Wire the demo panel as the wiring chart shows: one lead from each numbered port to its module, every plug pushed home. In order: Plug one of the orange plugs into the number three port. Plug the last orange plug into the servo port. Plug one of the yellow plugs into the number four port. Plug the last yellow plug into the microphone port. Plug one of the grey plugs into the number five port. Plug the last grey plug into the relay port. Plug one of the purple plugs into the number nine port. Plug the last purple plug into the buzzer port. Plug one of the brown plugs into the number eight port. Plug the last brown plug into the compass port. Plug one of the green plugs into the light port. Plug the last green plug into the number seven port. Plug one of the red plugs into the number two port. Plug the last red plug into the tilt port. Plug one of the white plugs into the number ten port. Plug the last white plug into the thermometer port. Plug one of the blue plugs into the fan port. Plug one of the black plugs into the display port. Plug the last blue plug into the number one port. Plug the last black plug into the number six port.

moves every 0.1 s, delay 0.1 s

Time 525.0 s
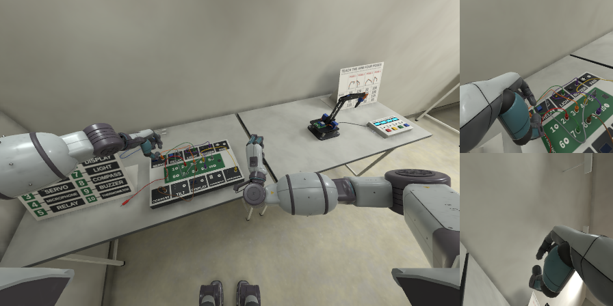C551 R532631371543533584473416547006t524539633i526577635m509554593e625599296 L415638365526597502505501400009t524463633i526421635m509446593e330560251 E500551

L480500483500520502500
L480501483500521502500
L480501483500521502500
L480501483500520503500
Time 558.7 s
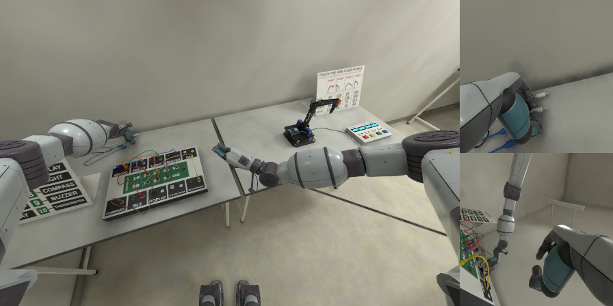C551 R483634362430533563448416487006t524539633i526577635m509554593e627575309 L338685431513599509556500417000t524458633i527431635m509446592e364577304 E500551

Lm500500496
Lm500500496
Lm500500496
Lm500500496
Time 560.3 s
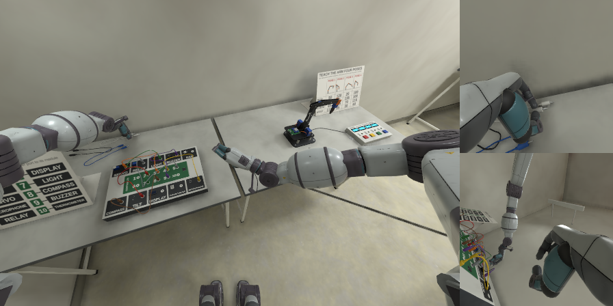C551 R483634362430533563448416487006t524539633i526577635m509554593e627575309 L339673430513599509556500417000t524457633i527431636m509444578e357569301 E500551

hold
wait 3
L499501499
hold
hold
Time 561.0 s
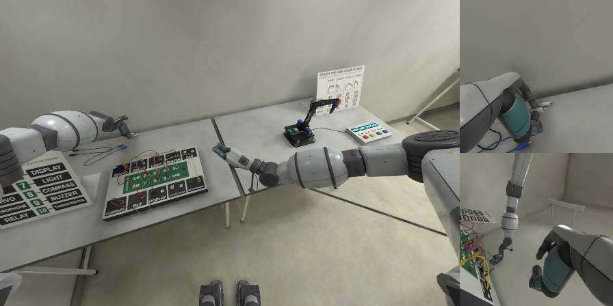C551 R483634362430533563448416487006t524539633i526577635m509554593e627575309 L339673430513599509556500417000t524457633i527431636m509444578e357569301 E500551

hold
R495504511499500497500 L506483495499503502500
R491508522498499494500 L514467490497505505500e481471486
R489507526497499493500 L521457484496507507500t500494498i501506497e477464481
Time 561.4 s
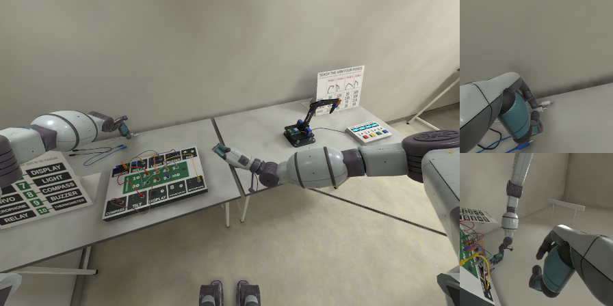C551 R482635363431535563446417488006t524539633i526577635m509554593e627575309 L339672429513599508555500416000t524457633i527431636m509444578e356567299 E500551

R491509522496499493500 L528462479495509508500t500493497i501507496e479469480
R492508519496500493500 L534469473495511510500t500492497e480475479
R493507518496500493500 L539476471495512511500t501491496i502509495e484480481
R492506518496500494500 L540484469494512511500t501490496e488485484
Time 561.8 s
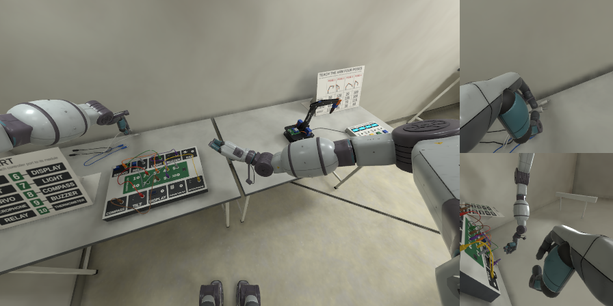C551 R478639373434544561439421490006t524539633i526577635m509554593e621572315 L349656421501600503544502410000t524457633i527432636m509444578e346554291 E500551

R492506519496500494500 L540489470495512511500t501490495i502510494e491489488
R492509521495501494500 L539494471495512512500
R490509523496501495500 L538495472496512513500
R489509527497501496500 L537496472497512513500
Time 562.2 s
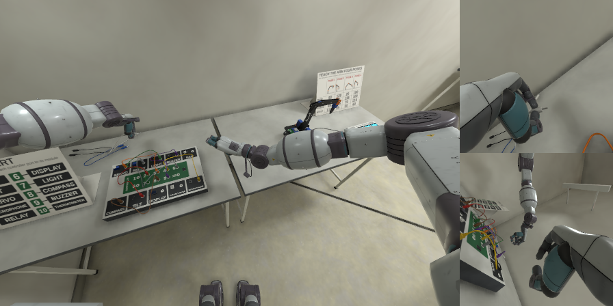C551 R475643381438553558432427495006t524539633i526577635m509554593e616569320 L364651408484599499529503404000t523457633i527432635m509444578e342550285 E500551

R489509527 L537498472497512513500
R493507519 L536499472498511513500e500497500
R497503508 L536498473499511513500e501497503
R500501502e498497502 L536498473499511513500e502499504
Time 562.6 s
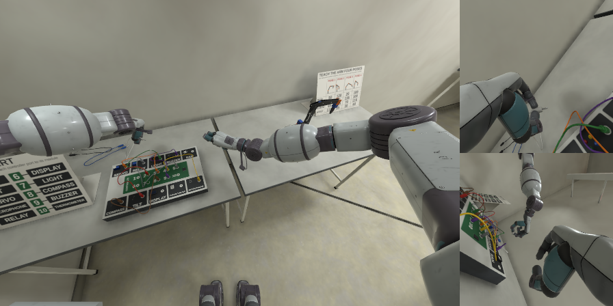C551 R471646391440557556430429497006t524539633i526577635m509554593e609569324 L378649397466594500512505401000t523457633i527432635m509444578e341549283 E500551

R501500500499500499500e499497502 L537499471500511514500e503502506
Re499497501 L537499472501511514500e505502508
L537502471501511514500e506504510
L539503470501511514500e509507513
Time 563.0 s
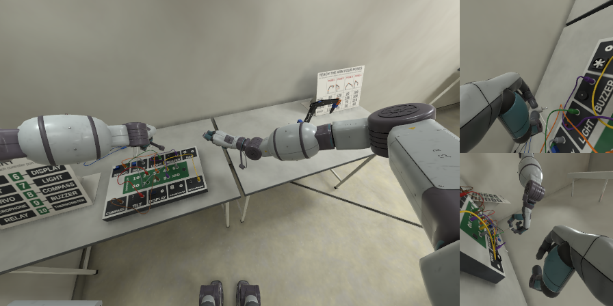C551 R471646391440558556429429498006t524539633i526577635m509554593e608568325 L392648386449585508495507400000t523457633i527432635m509444578e342549285 E500551

L540503469502511514500e511508516
R500500500 L542503468503511514500e513510519
L543506466504510513500e517514523
L543509466504509512500e521518526
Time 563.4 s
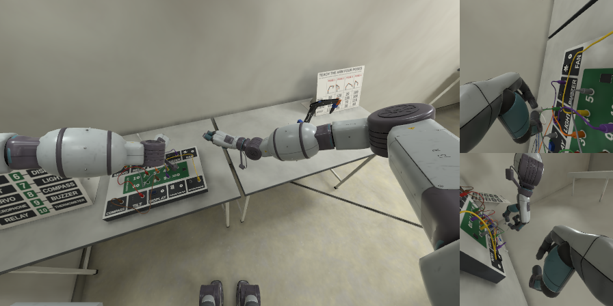C551 R471646391441558556429429498006t524539633i526577635m509554593e608568325 L407648373436574521478508403000t523457633i527432635m509444578e346552291 E500551

L541513468504509511500e525521528
R500501500 L534524473503507510500e526526526
L524531481503505508500e522533517
L512532490e513534504
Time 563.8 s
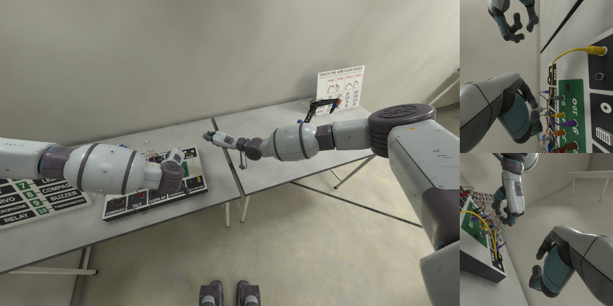C551 R471646391441558556429430498006t524539633i526577635m509554593e608568325 L423653361429562533464509407000t523457633i527432635m509444578e355560301 E500551

L503529496e506526498
L500517500
L500507500t501493497i502507496
Lt501496498i501505497
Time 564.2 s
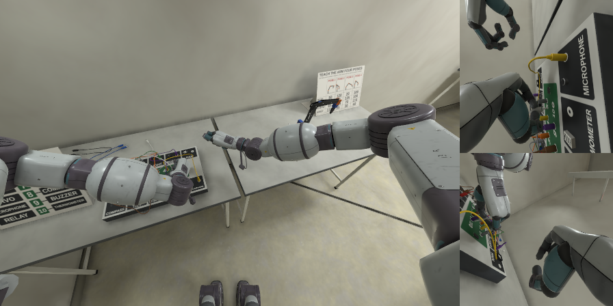C551 R471646391441558556429430497006t524539633i526577635m509554593e608568325 L426663358427558536462509408000t523457633i527432635m509444578e359571302 E500551

L500501500
hold
hold
hold
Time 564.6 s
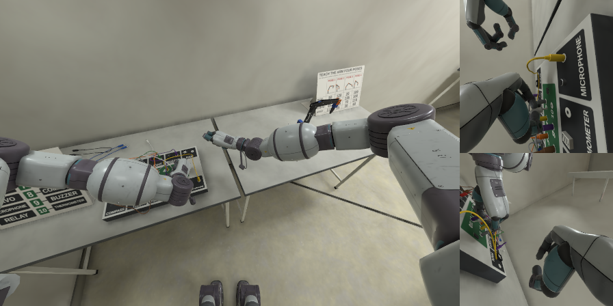C551 R471646391441558556429429498006t524539633i526577635m509554593e608568325 L426664358427559536462509408000t524457633i527432635m509444578e359571302 E500551

L500501500504501498500
L499502501508501497500
L498503501509501497500t500494498
L499502502509500497500i501506497
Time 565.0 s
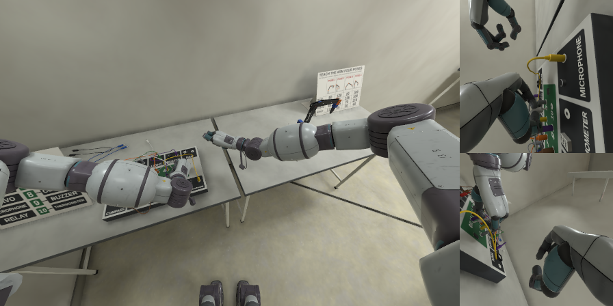C551 R471646391441558556429429498006t524539633i526577635m509554593e608568325 L426664359429558539462515409000t524458633i527432635m509444578e358573301 E500551

L500502501506500497500
hold
L500500500501501500500
hold
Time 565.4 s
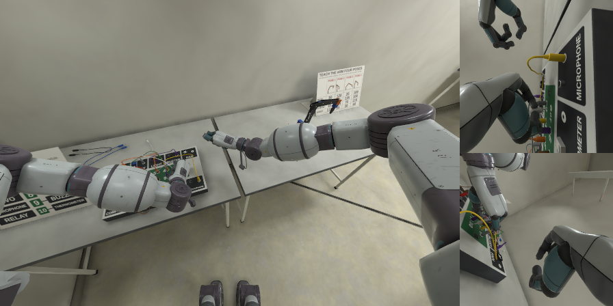C551 R471646391441558556429430498006t524539633i526577635m509554593e608568325 L426665359431558544463524410000t523457633i527432635m509444578e358575299 E500551

hold
hold
hold
L501502500501499500500
L501503499502499500500e501509497
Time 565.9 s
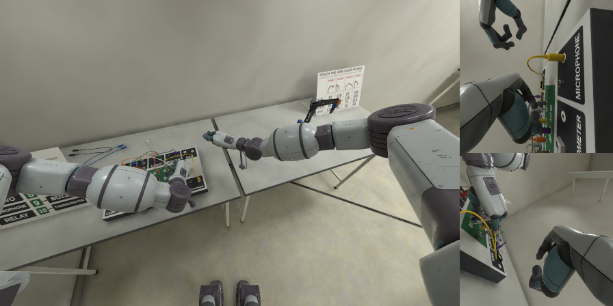C551 R471646391441558556429430498006t524539633i526577635m509554593e608568325 L426665359431557545462524411000t523457633i527432635m509444578e358575299 E500551

L501505499e499511494
L500505499501500500500e498510492
L500503500
L501503499
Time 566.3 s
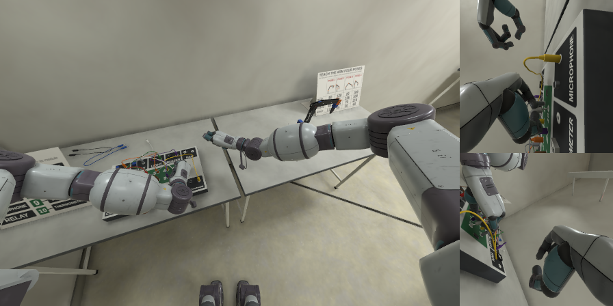C551 R471646391441558556429429498006t524539633i526577635m509554593e608569325 L427667359431556545463526411000t523457633i527432635m509444578e358579298 E500551

L505503499
L507502498
L507501497t502493497i502507496
L505501498t503492496i502508496
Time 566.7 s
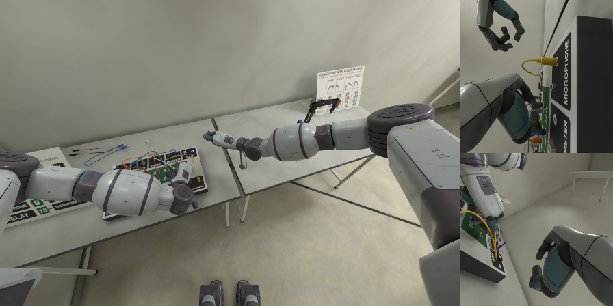C551 R471647391441558556429430498006t524539633i526577635m509554593e608569325 L428668359431556545463526411000t522457633i527432635m509444578e359580298 E500551

Lt503491496
Lt504489495i501509495
Li501510495
hold
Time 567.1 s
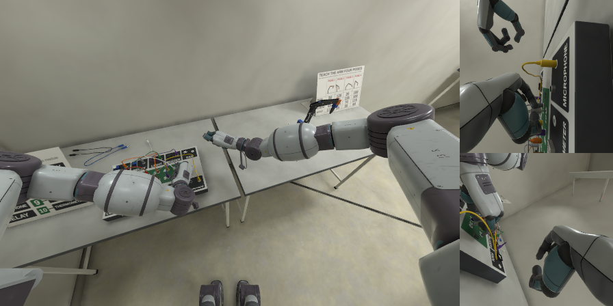C551 R471647391441558556429430498006t524539633i526577635m509554593e608569325 L429668359431556545463526411000t521457633i528432635m509444578e360581298 E500551

L502501500
hold
Lt504487493i502511493m500500501
L502504500t505482490i503516490
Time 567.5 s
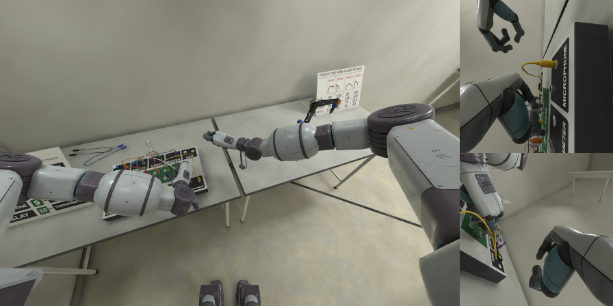C551 R471647391441558556429430498006t524539633i526577635m509554593e608568325 L429668358431556545463526411000t521457633i527432635m509444578e360581298 E500551

L503506499499500500500t506481490
L503507499t506480490i504517490
L502508500i503517489
L501507500
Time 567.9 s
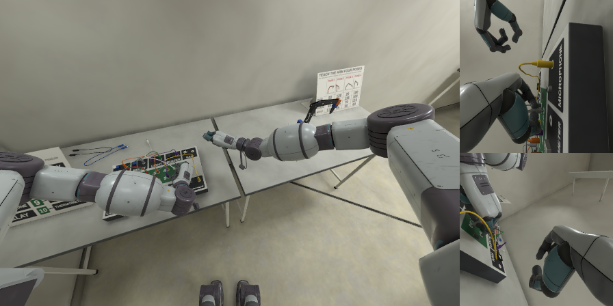C551 R471647391441558556429430498006t524539633i526577635m509554593e608569325 L429669358431556545463525411000t520457633i527432636m509444579e360582299 E500551

L501509500
L500509501
L500510501
L500509500
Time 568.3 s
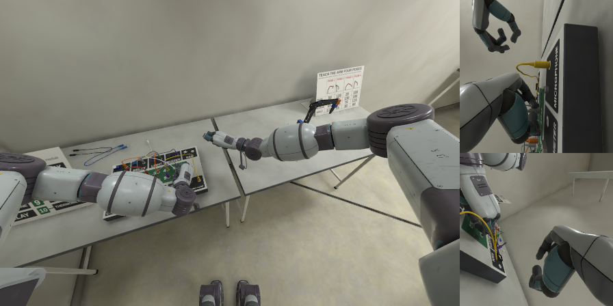C551 R471647391441558556429429498006t524539633i526577635m509554593e607569325 L429671359431557545463525411000t519456633i527432636m509444579e361583299 E500551

L500507501
L500506501
hold
L500503500
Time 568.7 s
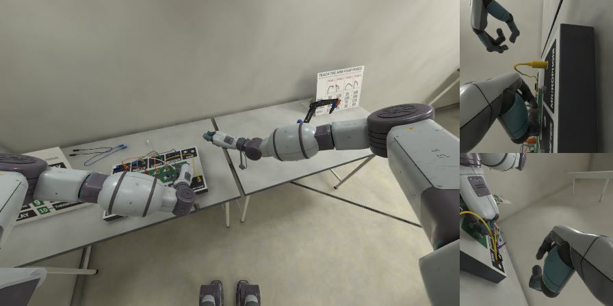C551 R471646391441558556429429498006t524539633i526577635m509554593e608569325 L430671359431556545463525411000t519456633i527432636m509444579e361583299 E500551

L501500500e500498503
L501499500
hold
hold
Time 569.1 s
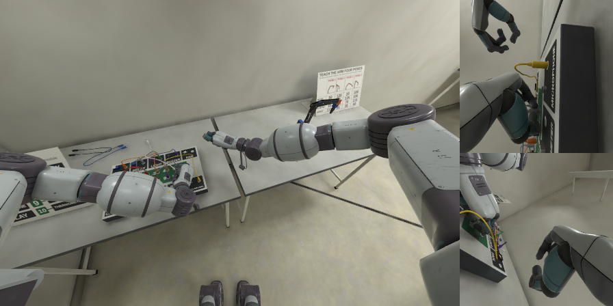C551 R471646391441558556429430498006t524539633i526577635m509554593e608568324 L430671357431557545463525411000t519456633i527432636m509444579e361582298 E500551

hold
hold
hold
Lt504490495i502509495
Lt500499500i500501500
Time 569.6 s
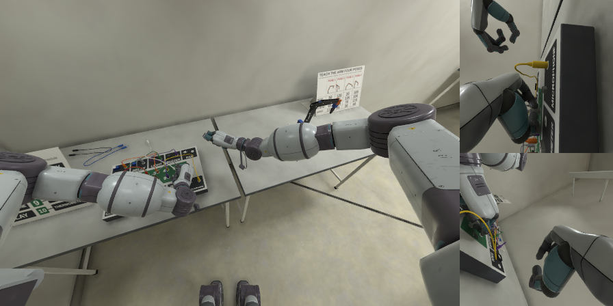C551 R471646391441558556429430498006t524539633i526577635m509554593e608568325 L430671358431556545463525411000t520456633i527432636m509444579e361582299 E500551

Lt500501500i500499500
hold
Lt500501499i500499499
Li500499500
Lt501505500i499495500m500500501
Lt503506500i498491499m500501506
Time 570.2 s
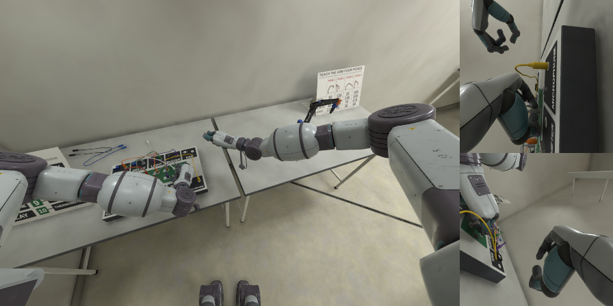C551 R471646391441558556429430498006t524539633i526577635m509554593e608568325 L430671358431557545463525411001t519459633i527430636m509444579e361582299 E500551

Lt504504500i499493499m500502509
Lt503500500i499497500m500502509
L503497498t502497500m500500507
L509491494i500501500
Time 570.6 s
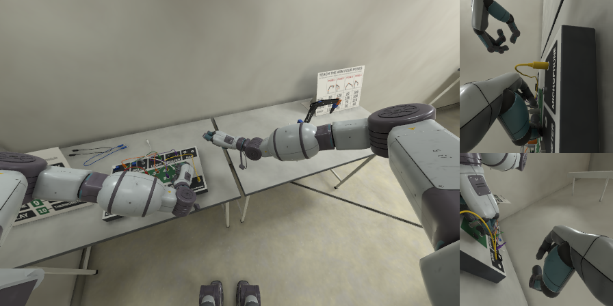C551 R471646391441558556429430498006t524539633i526577635m509554593e608568325 L430671358431557545463525411008t523463633i526422635m509446588e361582299 E500551

L513482491m500499503
L514472491e500492504
L510462494499498498500e497485504
L505454497497494496500e493481502
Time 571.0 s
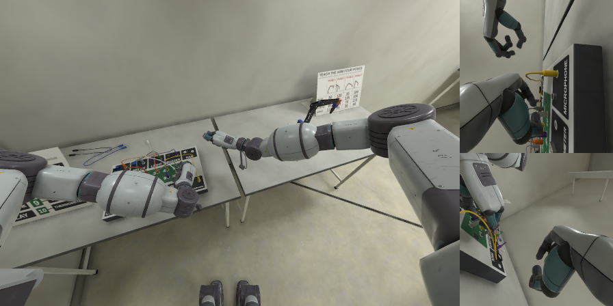C551 R471646391441558556429429498006t524539633i526577635m509554593e608568325 L434664355431557545462525411006t524461633i526423635m509445593e361581300 E500551

L497456502496491493500e489481498
L490463510495488491500e487481494
L483473516495486489500e487483492
L480481519495486489500
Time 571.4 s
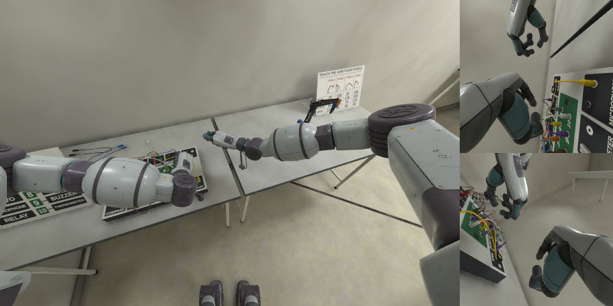C551 R471646391441558556429430498006t524539633i526577635m509554593e608568325 L434647355432565534475523406006t524461633i526423635m509445593e357574299 E500551

L478488519496486489500
L478490520497486489500
L479492519498486488500
L480495518498486488500
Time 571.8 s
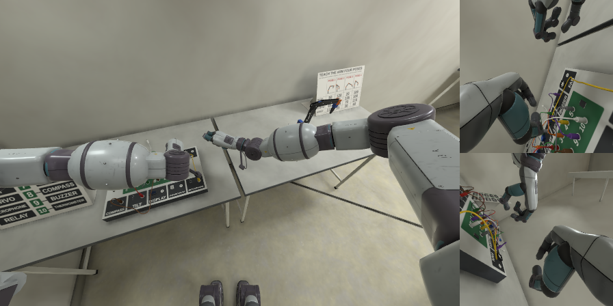C551 R471646391441558556429429498006t524539633i526577635m509554593e608568325 L425641362439577517498520402006t524461633i526423635m509445593e352569295 E500551

L480496517498485489500e494493495
L481496517499486489500e496493496
L482497516500486489500
L482498515500485490500
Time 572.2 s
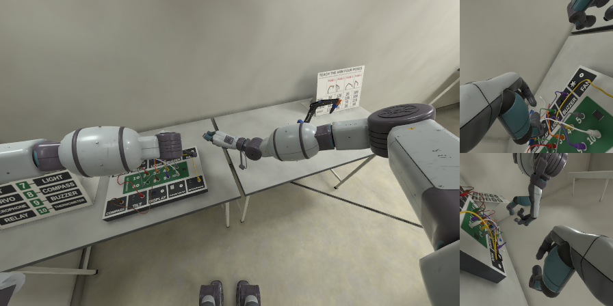C551 R471646391441558556429430498006t524539633i526577635m509554593e608568325 L418640369450587503521515403006t524461633i526423635m509445593e350566292 E500551

L482498515500485490500
L482498515501485490500
L482499515502485490500
L483499515502485491500
